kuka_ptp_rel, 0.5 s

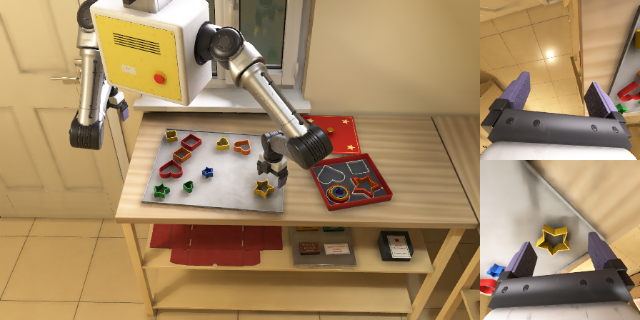R joints -50 57 -15 123 22 -57 64, 93 -375 79, 0 0 -100, -36 -93 0, 88. L joints -42 -9 25 138 10 -97 -23, 111 324 148, 0 0 -100, 0 -100 0, 94. Torso joints 653. Base. Camera -1067 -747 1319, 66 29 -69, 40 -92 0

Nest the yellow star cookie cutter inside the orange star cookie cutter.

R: PTP_REL {A1 1.88, A2 -5.49, A3 -3.50, A4 -1.12, A5 -5.30, A6 -1.88, A7 0.04}
R: GRIP(83.6)
